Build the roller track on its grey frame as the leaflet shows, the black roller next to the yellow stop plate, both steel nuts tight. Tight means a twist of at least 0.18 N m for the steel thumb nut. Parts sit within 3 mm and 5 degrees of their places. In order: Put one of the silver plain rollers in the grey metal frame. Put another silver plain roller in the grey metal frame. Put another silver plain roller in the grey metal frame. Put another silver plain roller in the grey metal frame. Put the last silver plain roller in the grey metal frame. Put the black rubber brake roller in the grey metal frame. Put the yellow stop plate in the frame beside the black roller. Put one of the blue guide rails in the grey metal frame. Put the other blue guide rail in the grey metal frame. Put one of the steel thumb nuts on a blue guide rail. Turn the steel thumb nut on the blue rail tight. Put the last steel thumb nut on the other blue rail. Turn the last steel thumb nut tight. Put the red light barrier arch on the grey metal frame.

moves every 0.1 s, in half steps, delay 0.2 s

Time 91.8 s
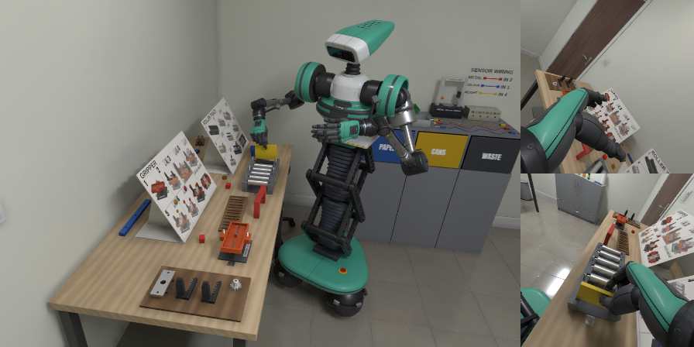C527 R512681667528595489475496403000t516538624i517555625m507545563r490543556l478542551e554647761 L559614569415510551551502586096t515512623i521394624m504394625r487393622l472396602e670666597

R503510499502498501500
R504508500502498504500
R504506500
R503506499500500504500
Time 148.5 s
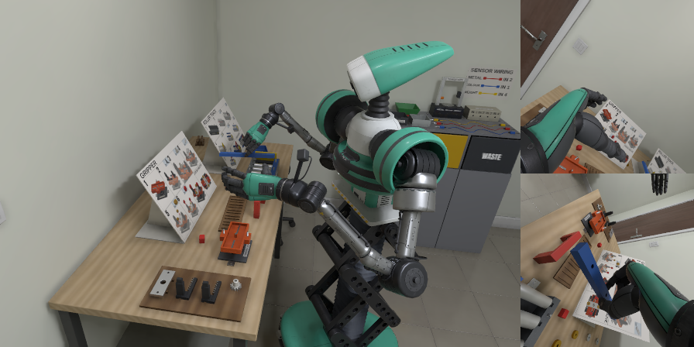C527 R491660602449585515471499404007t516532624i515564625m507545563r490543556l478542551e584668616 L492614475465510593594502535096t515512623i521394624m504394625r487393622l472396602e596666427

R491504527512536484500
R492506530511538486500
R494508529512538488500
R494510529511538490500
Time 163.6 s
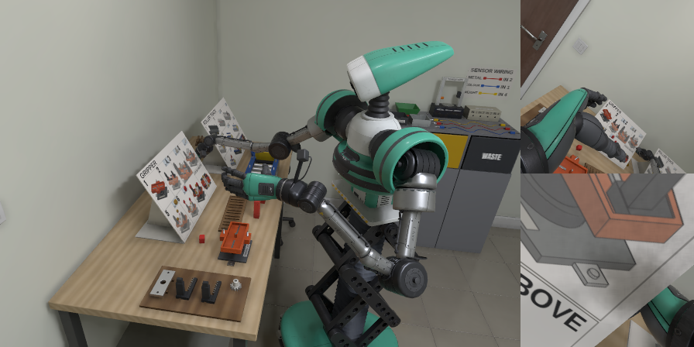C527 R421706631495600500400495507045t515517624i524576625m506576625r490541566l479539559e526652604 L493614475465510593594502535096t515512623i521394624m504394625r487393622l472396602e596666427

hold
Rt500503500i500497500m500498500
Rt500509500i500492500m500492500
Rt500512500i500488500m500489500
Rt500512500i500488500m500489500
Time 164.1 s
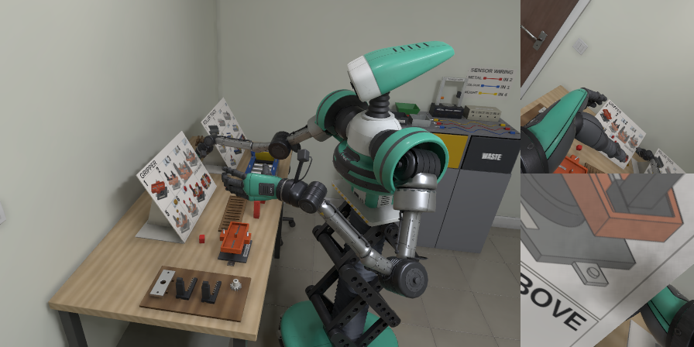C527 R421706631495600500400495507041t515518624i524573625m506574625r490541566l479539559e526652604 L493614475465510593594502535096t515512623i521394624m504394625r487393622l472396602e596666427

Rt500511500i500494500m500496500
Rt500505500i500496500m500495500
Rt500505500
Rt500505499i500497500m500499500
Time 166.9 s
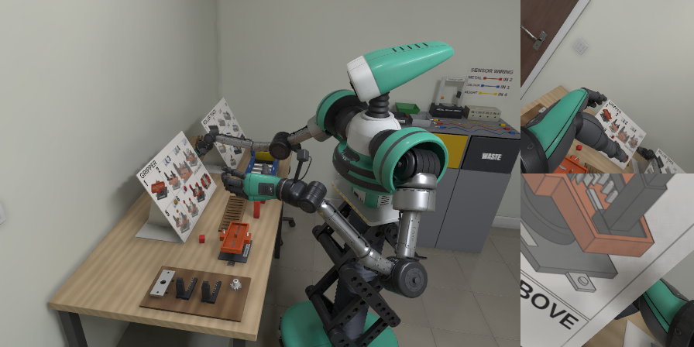C527 R422703631495600500400495507016t515530624i524559625m505563625r490543556l478542551e529654605 L492614475465510593594502535096t515512623i521394624m504394625r487393622l472396602e596666427

R533486496
R535486495
R535486495
R534486497t500509497
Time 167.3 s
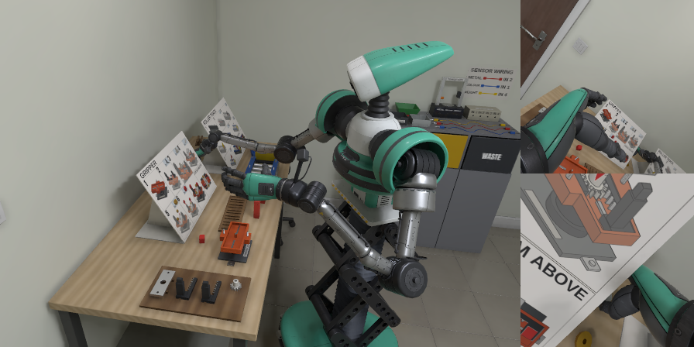C527 R427701630494600500400494507016t515530624i524559625m505564625r490543556l478542551e535659606 L492614475465510593594502535096t515512623i521394624m504394625r487393622l472396602e596666427

R533484499t500511497m500494497
R532486498t500509497
R527488498t500511497
R518492497i499496499
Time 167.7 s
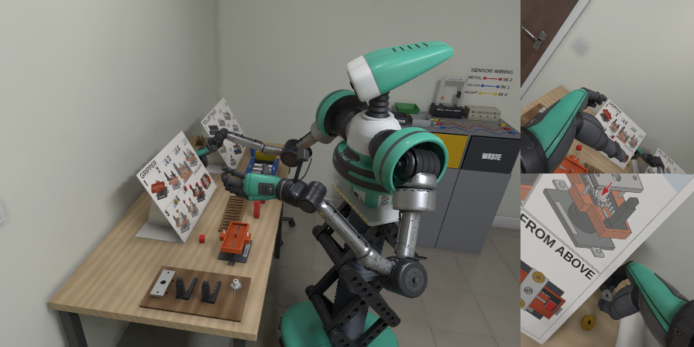C527 R434698629494600500400494507016t515530624i524559625m505563625r490543556l478542551e542663607 L492614475465510593594502535096t515512623i521394624m504394625r487393622l472396602e596666427

R510494499t500512497m500493498
Ri499495499
hold
hold
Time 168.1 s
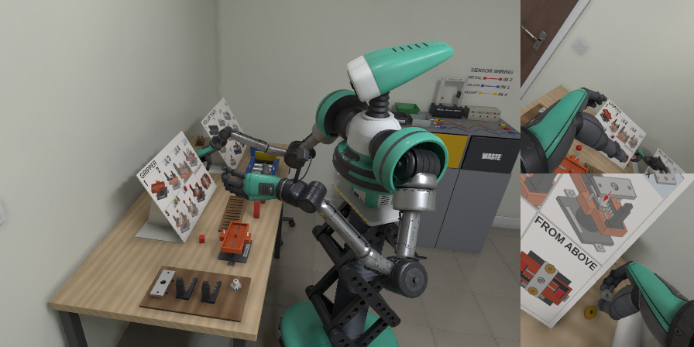C527 R438696629495600500400495507016t515530624i523559625m506564625r490543556l478542551e544664608 L492614475465510593594502535096t515512623i521394624m504394625r487393622l472396602e596666427

hold
R510494499503502499500t499510497i499497498
R520488498505506499500t499509498m500494498
R533484496509506501500i500497499
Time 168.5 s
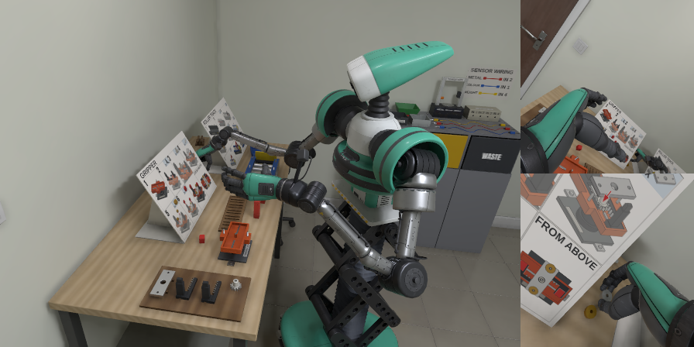C527 R438696629495600501400495507016t515530624i523559625m506563625r490543556l478542551e545664608 L492614475465510593594502535096t515512623i521394624m504394625r487393622l472396602e596666427

R538480495511506502500t500511497i500496499m500493497
R544478493509506501500
R544474493509504501500t501512497
R545476492506502501500t501513497i499496499m500492497
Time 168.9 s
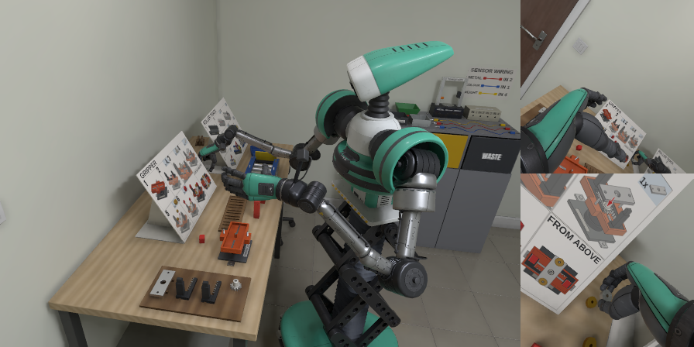C527 R445693628494600507401493511016t514530624i524559625m506563625r490543556l478542551e552668608 L492614475465510593594502535096t515512623i521394624m504394625r487393622l472396602e596666427

R546476490506500501500t501514496i499495499
R556474489505500503500
R564470490t500513496
R581470493t500511497i499496498m500493497
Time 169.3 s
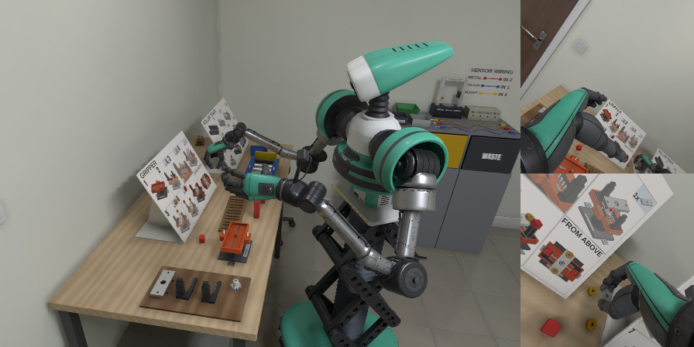C527 R455688626492599512401491512016t515530624i524559625m506563625r490543556l478542551e561671608 L492614475465510593594502535096t515512623i521394624m504394625r487393622l472396602e596666427

R593468500499498497500t500510497
R604476513496496495500t500509497i499497498
R606484526491496495500t500510497i499497499
R600498536488496493500t500513496i499496499m500493497
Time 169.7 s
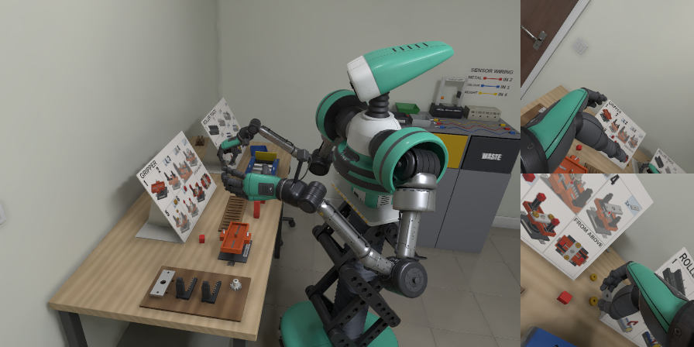C527 R472682626492599512401491511016t515529624i523558624m506563625r490543556l478542551e575673608 L492614475465510593594502535096t515512623i521394624m504394625r487393622l472396602e596666427

R587508538487496495500t501517495i499494498m500491496
R565516532488494497500t501518495i499493498
R542518523489496498500m500490496
R520512514t500512497i500496499m500493497r500501500
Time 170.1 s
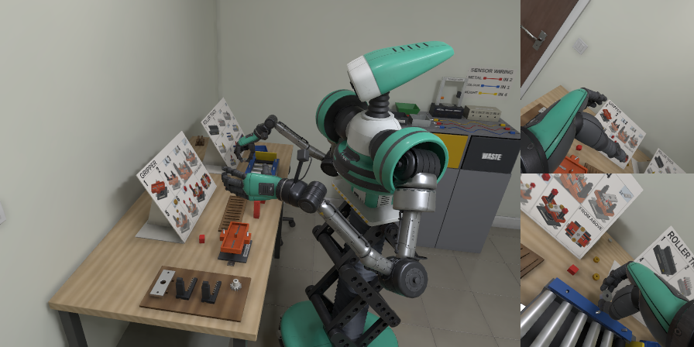C527 R490683633494600504400494508015t515530624i523558625m506563625r490543556l478542551e588672607 L492614475465510593594502535096t515512623i521394624m504394625r487393622l472396602e596666427

R508506507496500500500t500511497
Rt500510497i499497499m500494498
Ri499498499
Rt500509498
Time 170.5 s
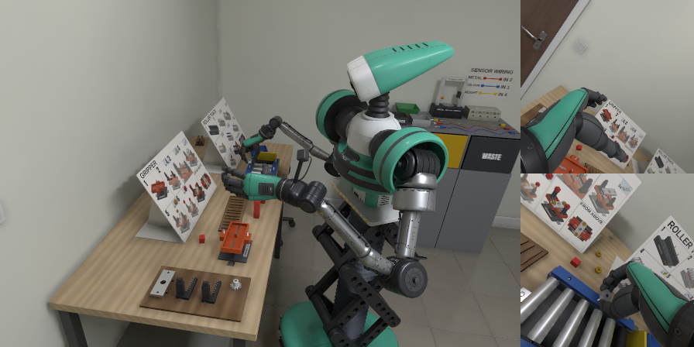C527 R492684634495600500400495507016t515530624i524558625m506563625r490543556l478542551e590672606 L492614475465510593594502535096t515512623i521394624m504394625r487393622l472396602e596666427

hold
hold
R500504500501500498500t500510497
R500508500
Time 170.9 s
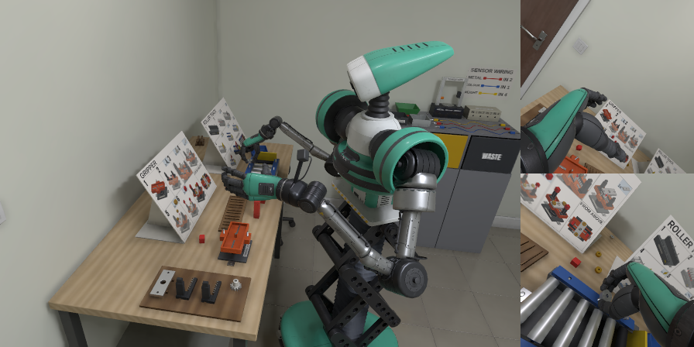C527 R492684634495600500400495507016t515529624i523559625m506563625r490543556l478542551e590672606 L492614475465510593594502535096t515512623i521394624m504394625r487393622l472396602e596666427

R501512498503500499500
R501512498
R501512498t501511497i499496499m499493497
R500508500
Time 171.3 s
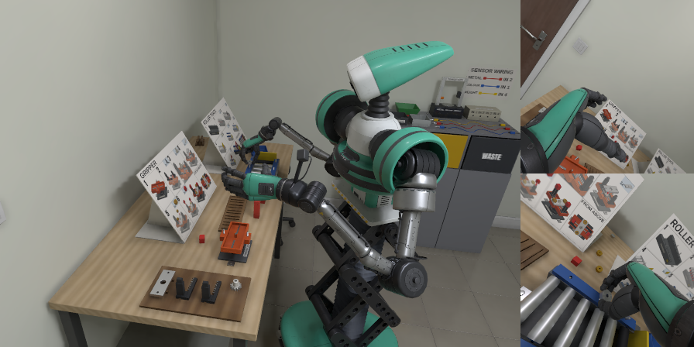C527 R493687634495600502400495507016t515530624i524559625m506563625r490543556l478542551e591672606 L492614475465510593594502535096t515512623i521394624m504394625r487393622l472396602e596666427

R500506500
hold
hold
Rt500513496i499495498m500492497
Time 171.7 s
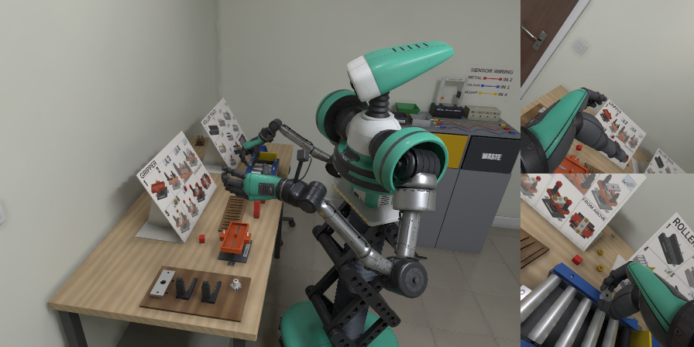C527 R492688634495600502400495507016t515530624i523559625m505563624r490543556l478542551e591673605 L492614475465510593594502535096t515512623i521394624m504394625r487393622l472396602e596666427

Rt500515496i499494498
Rt500517495i499493498m500491497
Rm500490496
hold
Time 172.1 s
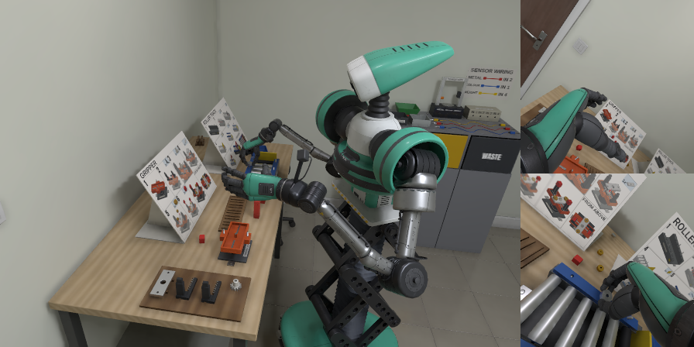C527 R493688634495600502400495507015t515530624i523558625m506563624r490543556l478542551e591673605 L492614475465510593594502535096t515512623i521394624m504394625r487393622l472396602e596666427

Rm500491496
R501504503t500515496i499494498m500491497
R501506503i499495498
R502510501m500492497
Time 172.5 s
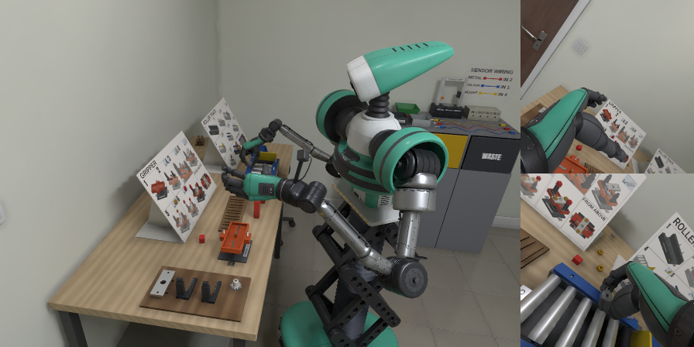C527 R493688634495600502400495507015t515530624i523558625m506563624r490543556l478542551e591673605 L492614475465510593594502535096t515512623i521394624m504394625r487393622l472396602e596666427

R498508499t500509498i500498499m500494498
Rt500508498
R499500497
R501500498t501509497
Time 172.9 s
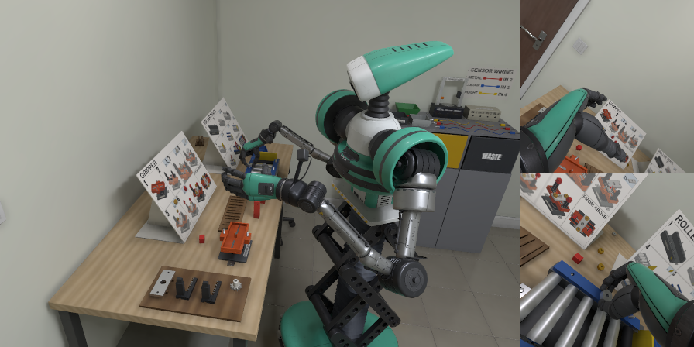C527 R493689634495600502400495507016t514530624i524558625m506563625r490543556l478542551e591673605 L492614475465510593594502535096t515512623i521394624m504394625r487393622l472396602e596666427

Rt501510497m500493497
Rt501511497i499497499m500492497
Rt501514496i499495498m500491496
Rt502515496i499494498m500490496
Rt502516496
hold
Rt501512497i499496499m500492497
Rt500504499i500499500m500497499
Rt500499500i500501500m500501500
Rt500498500m500501500
Rt500498500i500502500m500502500
Rt500498500i500503500m500502500
R500500500t500495500i500508500m500506500r500499501l500499501
Ri500509500r500500503l501498503
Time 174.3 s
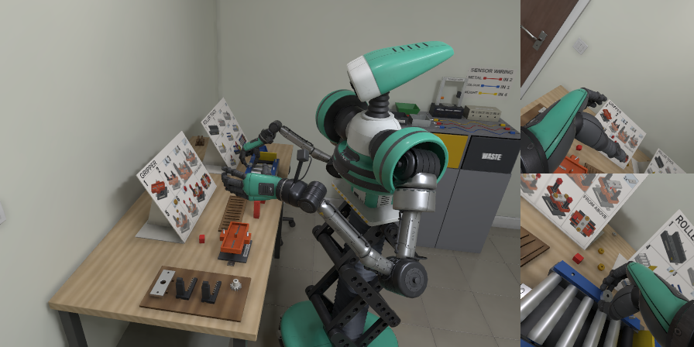C527 R493689634495600502400495507020t514528624i524560625m506566625r490543556l478542551e592673605 L492614475465510593594502535096t515512623i521394624m504394625r487393622l472396602e596666427

Rt501496500i500508501r500499505l501498505
Rr500497505
Ri500502500r500498505
Rr500499504l500500502
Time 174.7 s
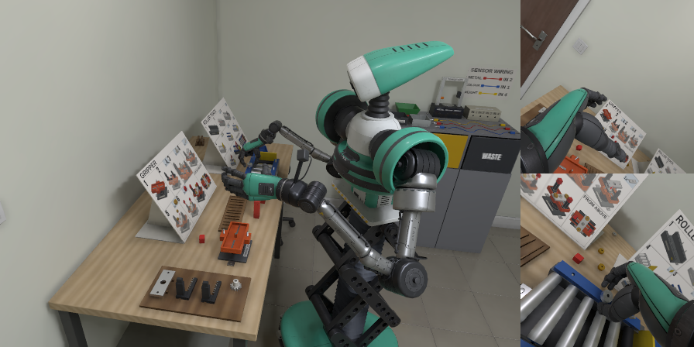C527 R493690634495600502400495507032t515523624i524570625m506571625r490542560l479539555e592673605 L492614475465510593594502535096t515512623i521394624m504394625r487393622l472396602e596666427

Ri500501500
R500498504499496495500r500500502l500500502
R498496508496488491500r500500502l500500502
R498496508498456492500
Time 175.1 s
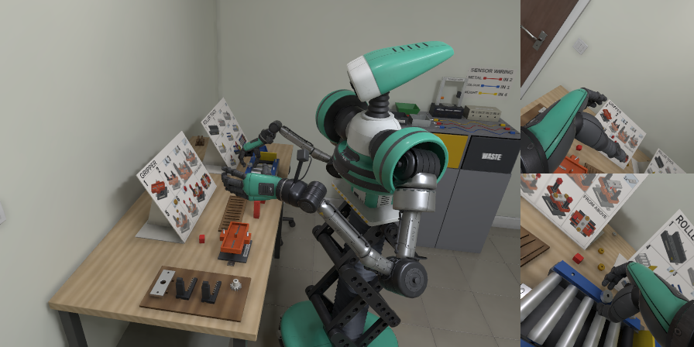C527 R493690634495600502400495507034t515522624i524571625m506571625r490541564l479539557e591673605 L492614475465510593594502535096t515512623i521394624m504394625r487393622l472396602e596666427

R500498504498422496500e479470559
R501500503500400500500
R499498502499394502500
R500500500499390502500
